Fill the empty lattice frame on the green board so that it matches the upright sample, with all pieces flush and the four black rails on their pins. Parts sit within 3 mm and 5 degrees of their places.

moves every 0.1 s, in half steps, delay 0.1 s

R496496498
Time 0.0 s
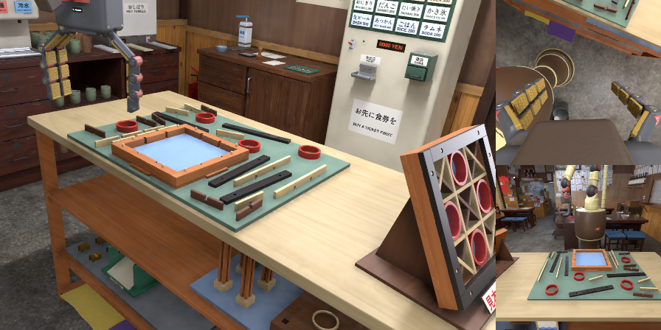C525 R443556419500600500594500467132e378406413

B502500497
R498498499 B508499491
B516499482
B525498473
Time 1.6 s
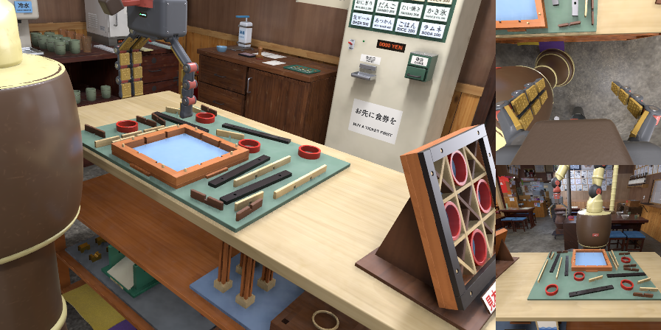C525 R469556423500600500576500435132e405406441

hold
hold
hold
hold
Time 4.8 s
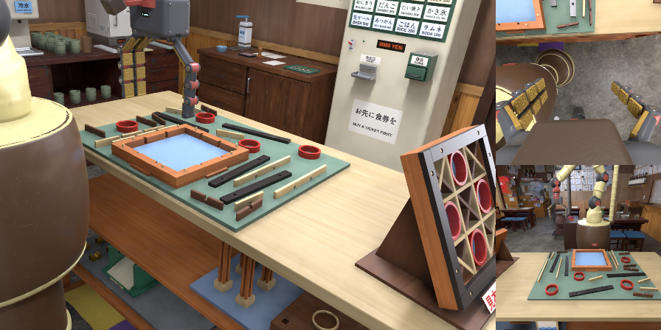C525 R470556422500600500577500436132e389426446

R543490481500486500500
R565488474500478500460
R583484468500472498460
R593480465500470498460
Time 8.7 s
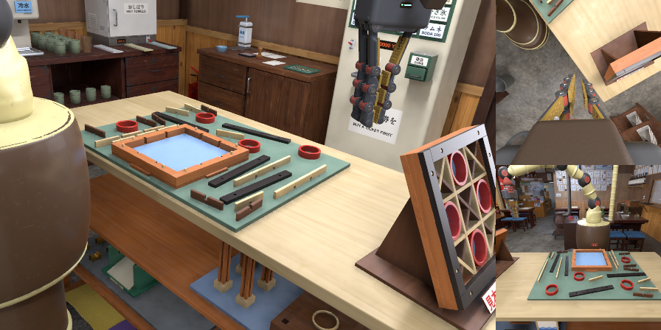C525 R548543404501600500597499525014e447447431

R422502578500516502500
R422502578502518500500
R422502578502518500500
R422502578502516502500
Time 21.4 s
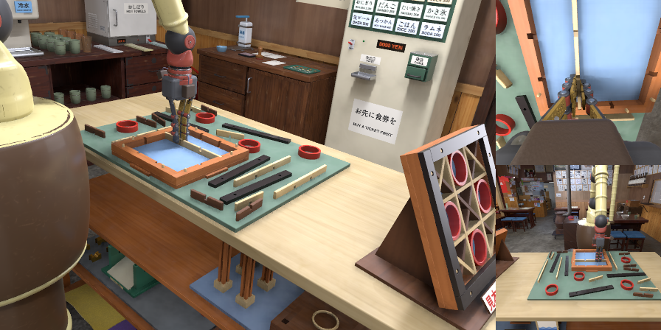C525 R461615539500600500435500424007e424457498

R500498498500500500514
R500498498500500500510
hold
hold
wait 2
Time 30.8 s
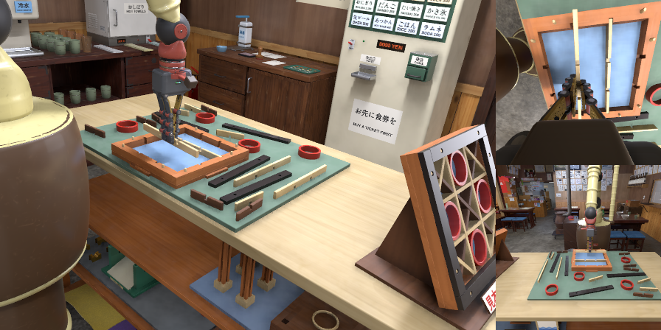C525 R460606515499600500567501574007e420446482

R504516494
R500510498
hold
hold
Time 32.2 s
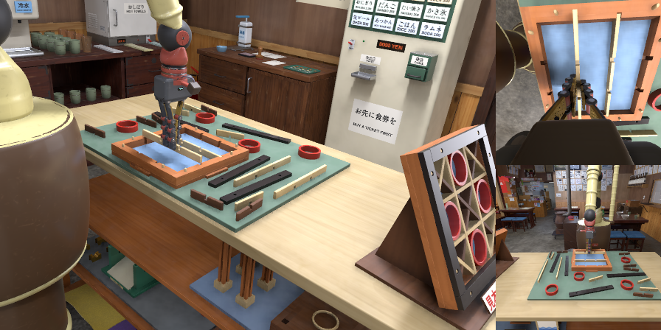C525 R461609514499600500565501576007e422448483

R500504498
R500504498
R498504498
R498504498e504510504
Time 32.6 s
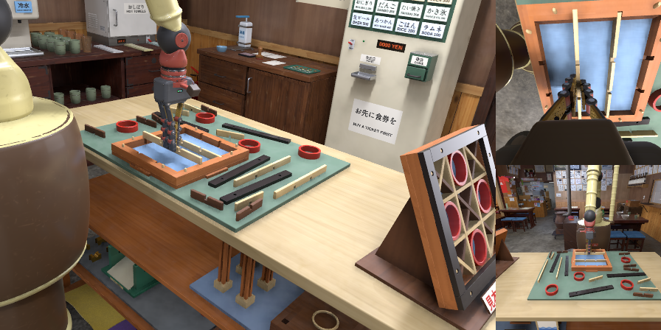C525 R461610514500600500565500576007e422449483

R498502498e502508502
Re502506504
hold
hold
R500504498
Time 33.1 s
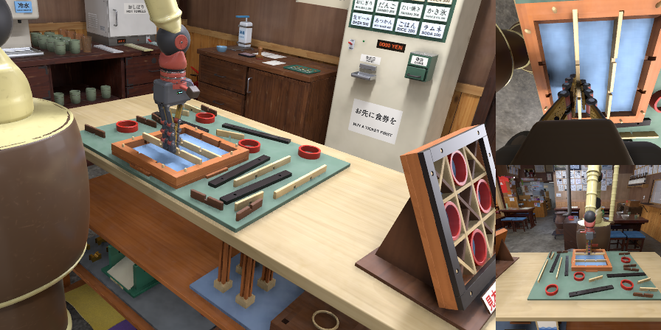C525 R461611514500600500565500576007e422450483

R500512498
R500516498
R498514498
R498508498
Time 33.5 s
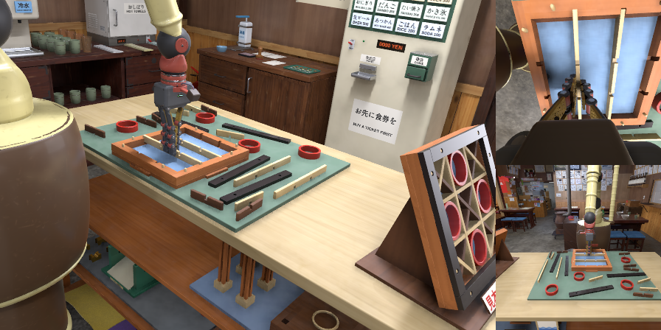C525 R461614514500600500565500576007e424452485

R498502498
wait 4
R498498498
hold
hold
R498500498500500500514
R498500498500500500510
hold
hold
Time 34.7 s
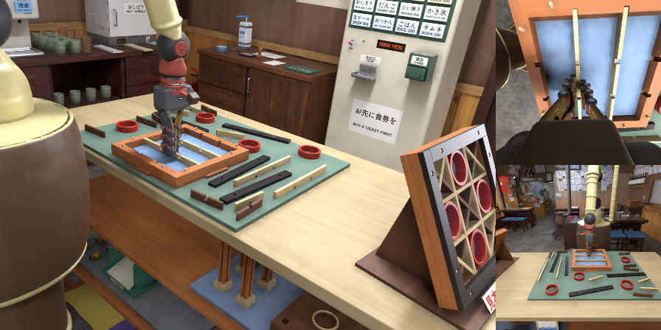C525 R461615514500600500565500576007e424452485

hold
hold
hold
hold
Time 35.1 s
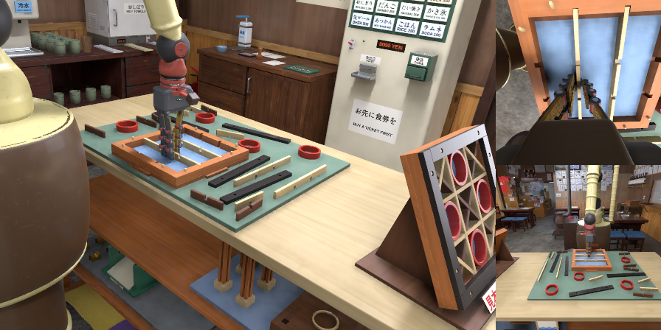C525 R461615514500600500565500576017e424452485

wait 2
R498484500
R502468498500502500500
R514452494500508500500
R526448487500516500505
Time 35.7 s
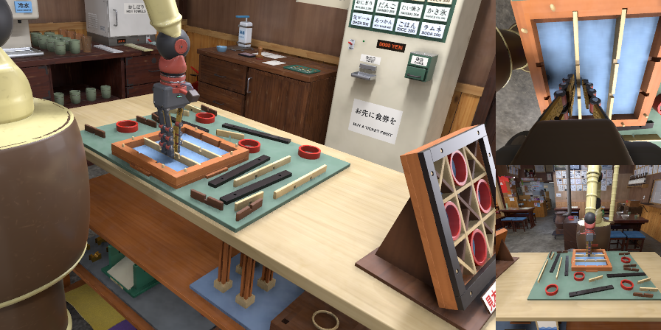C525 R461611514500600500566500575017e422449483

R547460481500526500500
R563478476500534502500
R573494474500538502500
R575498474500540500500
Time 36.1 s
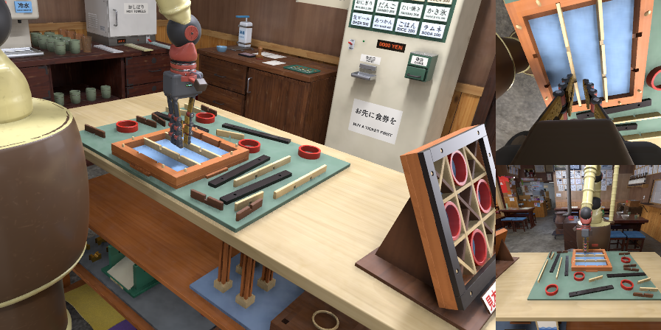C525 R471605510499600501579500561022e426448479

R571498472498540500500
R569496472498540498500
R569496474500540498500
R569496474500540498500
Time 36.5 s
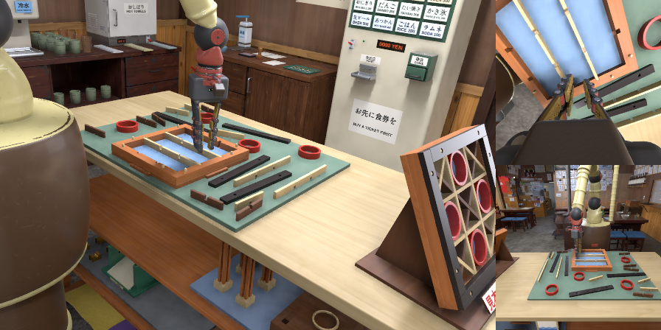C525 R487605505499600500594500535022e434451476

R569498474500540500500
R569498474498540498500
R571496474498540498500
R569496474500538498500
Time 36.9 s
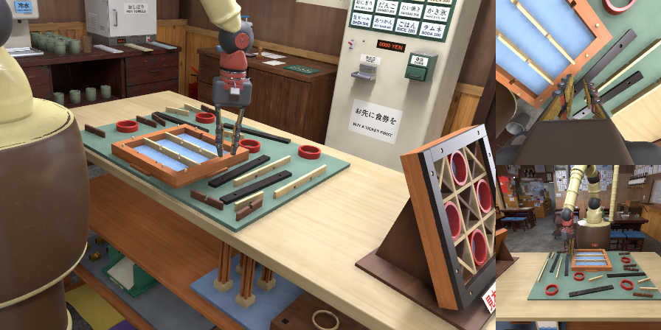C525 R502605500499600500600501507022e442455474

R569496474500538498500
R569496474500540498500
R569496476500540500500
R569498476500540498500
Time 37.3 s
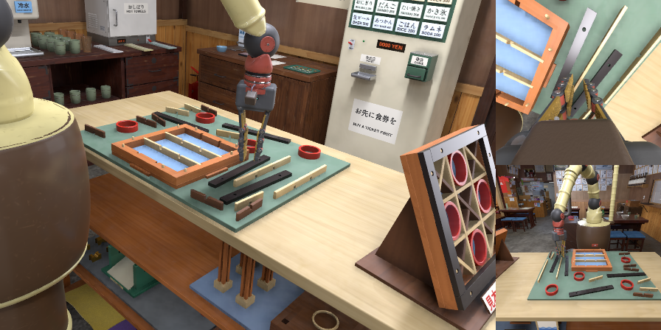C525 R517605494499600501598501478022e450460471

R567498476498540498500
R567498476498538498500
R565498476500536498500
R559506478500534498500
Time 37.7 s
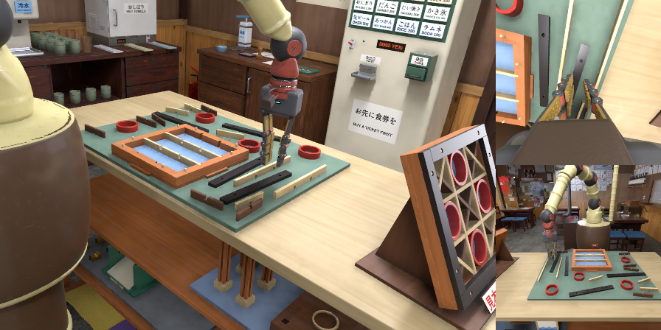C525 R532605490500600500588501452022e458466469

R547516481500528498500
R534524487500522498500
R518524492500512498500
R506520496
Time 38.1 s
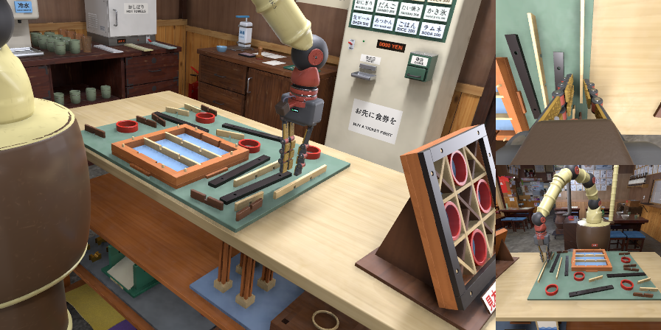C525 R542610486500600501577501436022e464472468

R498512498
R498502500
hold
hold
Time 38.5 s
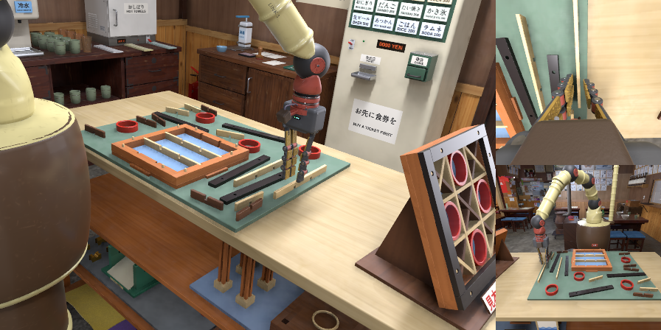C525 R542612486501600501577500436022e464473468

hold
R498496500500502500500
R496496502
R496496502500500500500
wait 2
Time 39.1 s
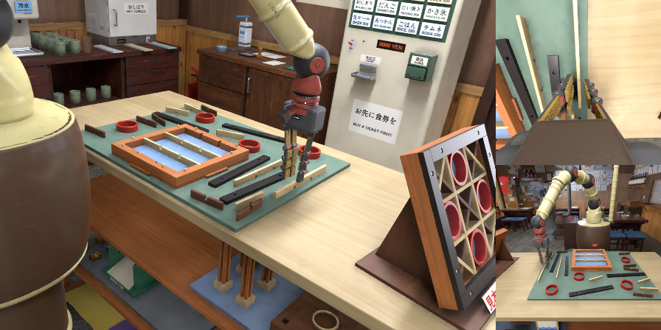C525 R542612486500600501576500435022e464474468

R502496504
R506496510
R513498520
R517502526
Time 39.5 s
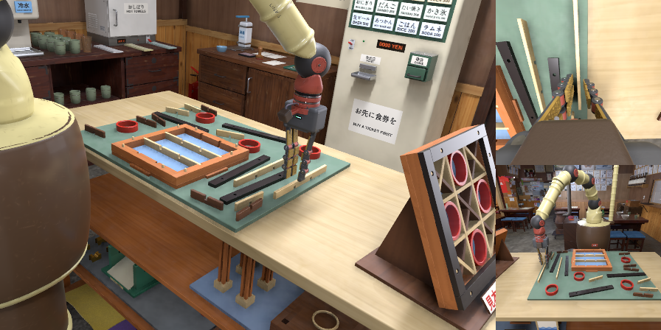C525 R544612488500600501576500435022e465475470

R517506526
R516510518
R506514508500500500500
R500516502
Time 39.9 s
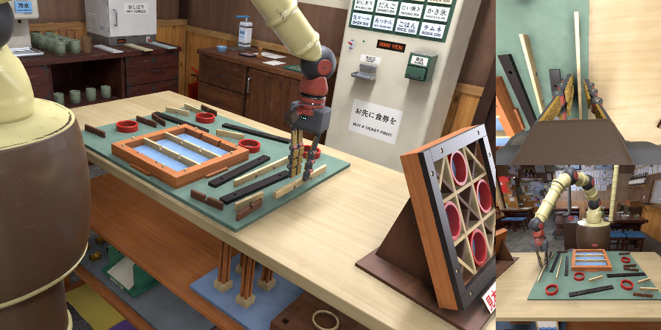C525 R547615493500600500576500435022e468479472

R496512500
R496506500
hold
hold
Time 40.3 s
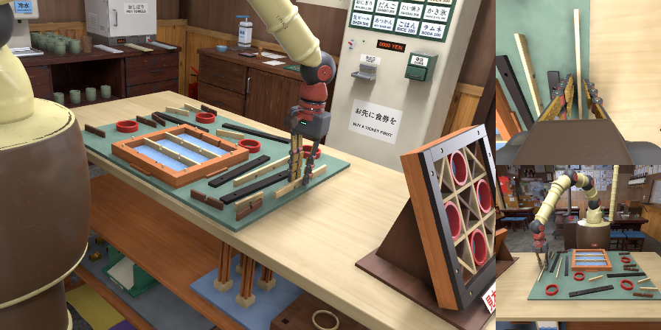C525 R547617493500600500576500435022e469481472

R498496500500500500478
hold
hold
hold
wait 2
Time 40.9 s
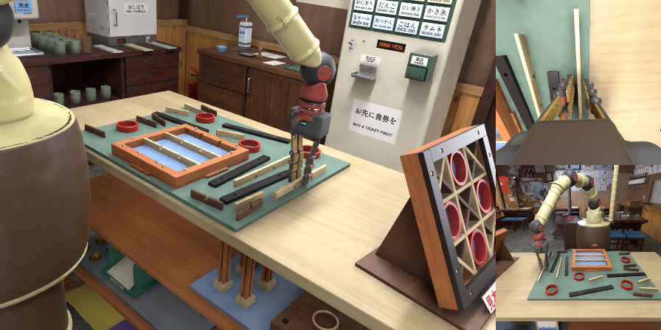C525 R547617493500600500576501435013e469481472

hold
hold
hold
hold
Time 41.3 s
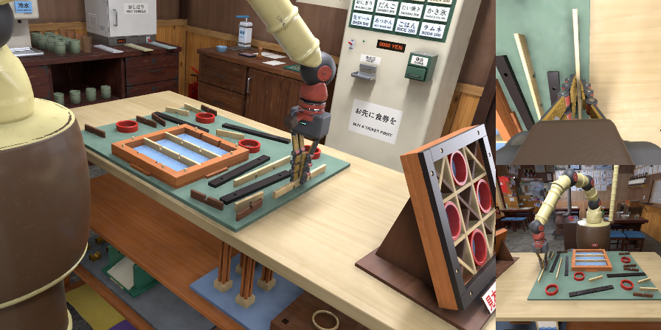C525 R547617493500600500576501435007e469481472

hold
hold
R498482500
R496466500
R486442504
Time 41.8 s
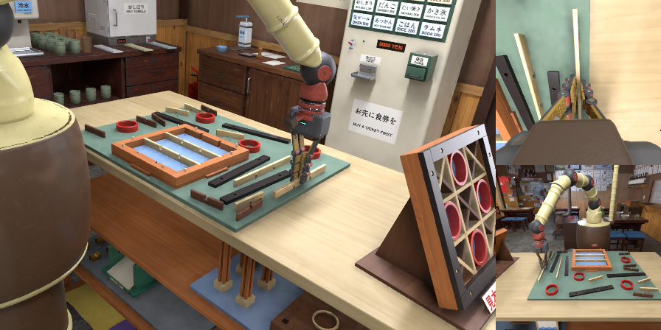C525 R547616493500600501576500435007e468479472

R468432507
R437442518
R407466527
R391484533
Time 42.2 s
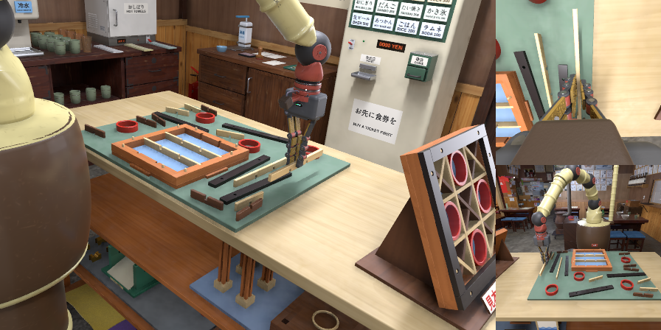C525 R538605495500600501576500435007e458467473

R387492533
R387496531
R387498531
R389496533
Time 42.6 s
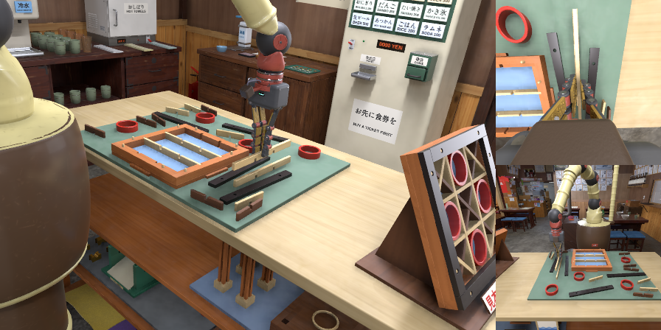C525 R513604503501600500576500435007e446458476

R387496533
R389496533
R387498531
R393496529502502502500
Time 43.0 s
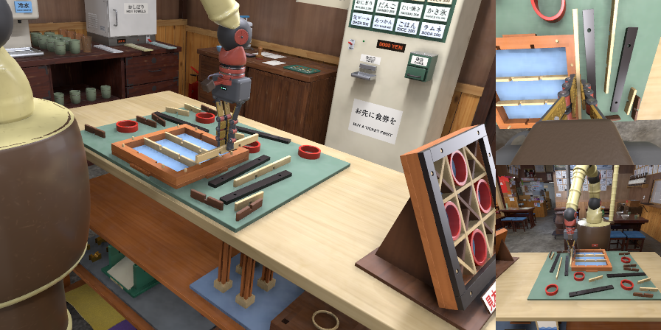C525 R493604509501600500576500435007e434451479

R403498527
R423504522
R442514516
R468518509
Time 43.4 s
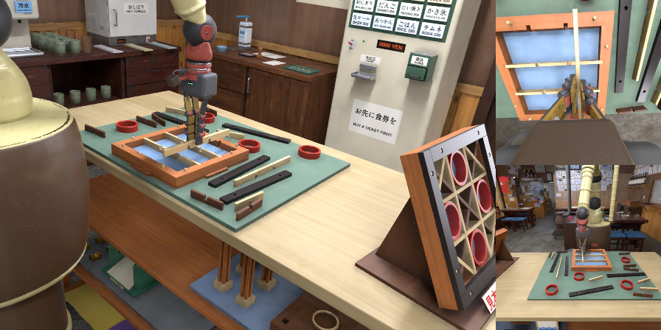C525 R473605514500600501576500435007e426448481

R488518502
R498510498
R500502498
hold
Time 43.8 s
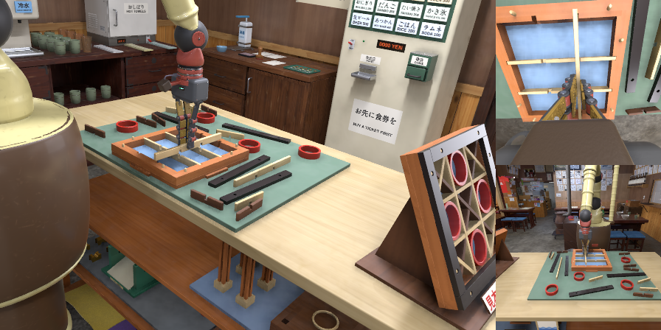C525 R471608515500600501576501435007e427450482

hold
hold
hold
hold
hold
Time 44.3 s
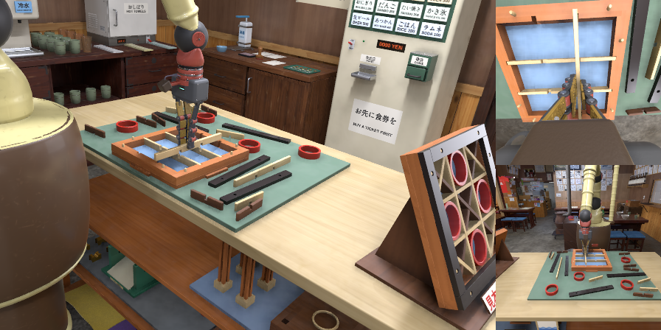C525 R471608515500600501576501435007e427450482

hold
hold
hold
hold
hold
R500498498
hold
hold
R500496498
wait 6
R498500498
R498504498
R498506498
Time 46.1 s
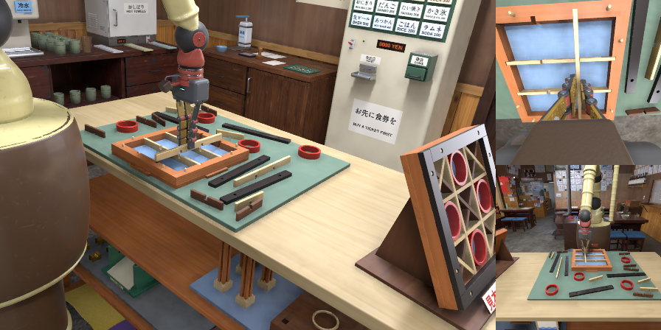C525 R472609514500600501576501435007e427450483

R500504500
R500504500
R498504500
R498504498
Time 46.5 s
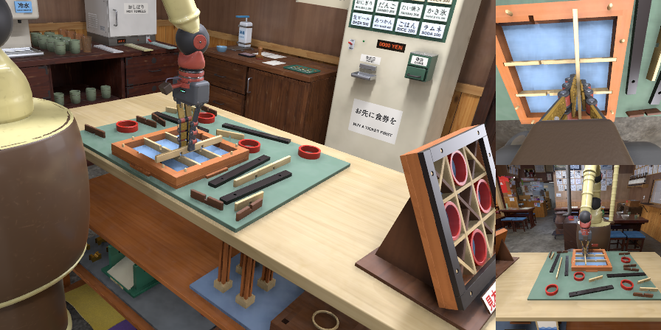C525 R472610515500600501576501435007e428451483

hold
R498498498
hold
R498498498
R498504498
R498510498
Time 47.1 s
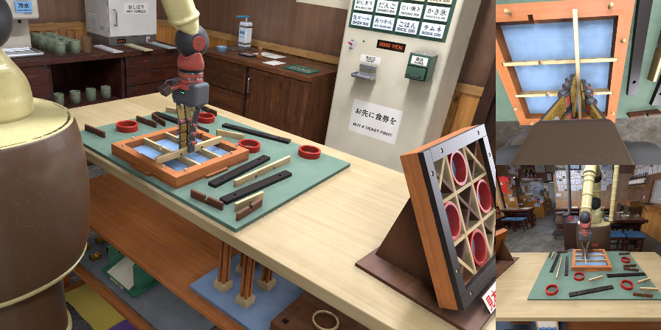C525 R472611515500600501576501435007e428452484

R498516498
R498514498
R498510498
hold
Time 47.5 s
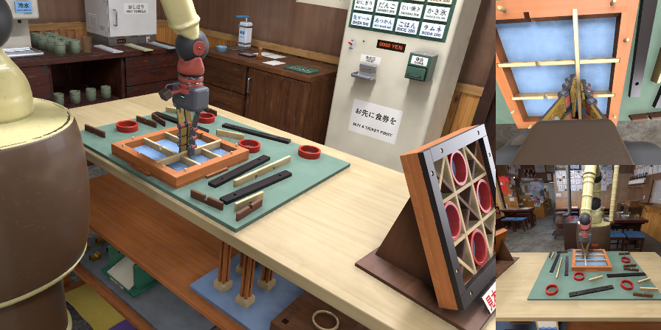C525 R472614515499600501576501435007e430454485

R498500498
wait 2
R498498498500500500515
R498498498500500500510
hold
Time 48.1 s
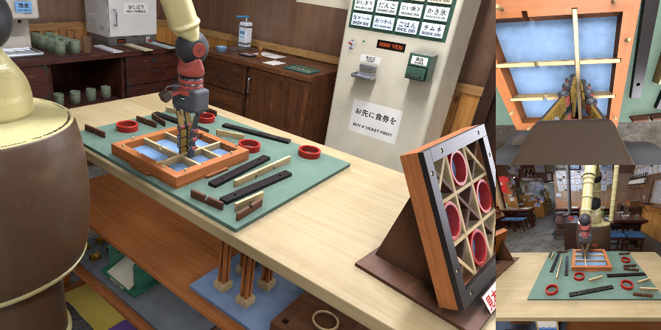C525 R472615515500600501576501435007e430454485

hold
hold
hold
hold
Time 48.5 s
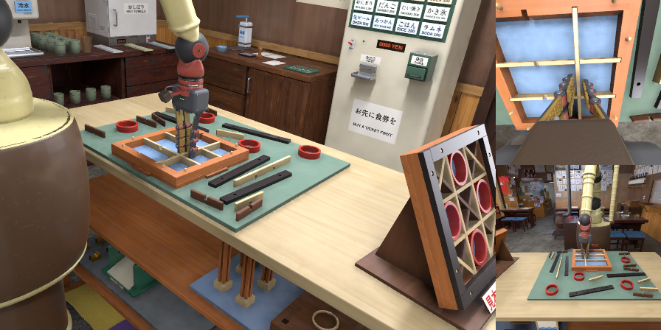C525 R472615515499600501576501435017e430454485

hold
R498486498
R500472498
R510454494
R526446489500500500505
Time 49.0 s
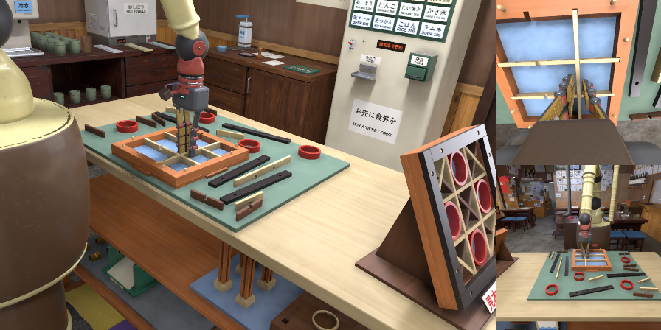C525 R472611514500600501576501435017e428451483

R557458478
R583478468500500500500
R597492463
R599498463
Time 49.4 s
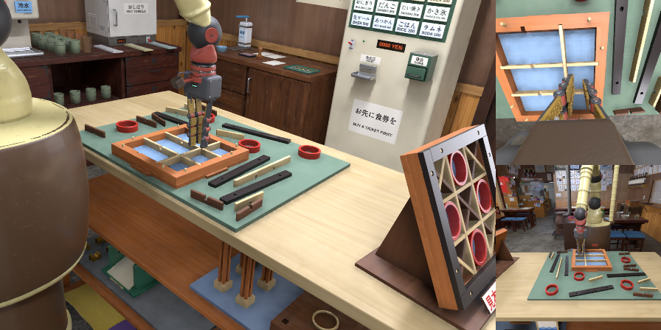C525 R488604509499600501576501435022e434451478

R599498461
R597498463
R589500464
R577506470498500496500
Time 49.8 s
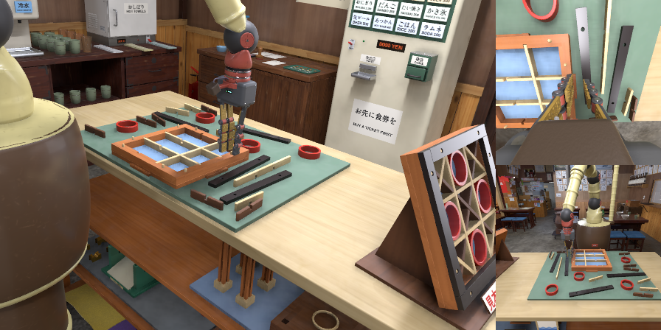C525 R508605501499600501576502435022e445457475

R557518478
R538526485
R518526492
R506520496
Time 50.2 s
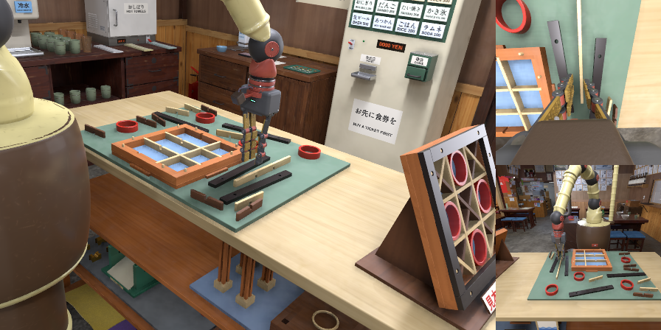C525 R518609498500600501576501435022e452463474

R498510498
R496502500
hold
hold
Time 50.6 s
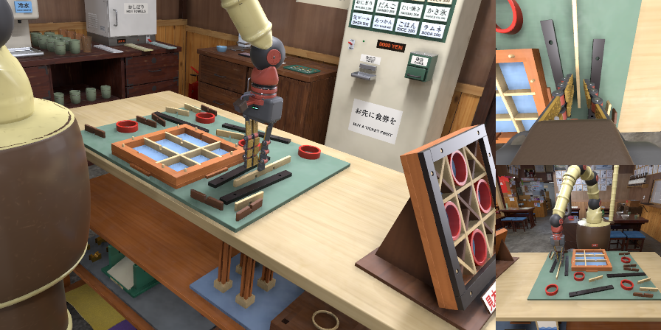C525 R518612498500600500576500435022e452464475

R498498500
hold
hold
hold
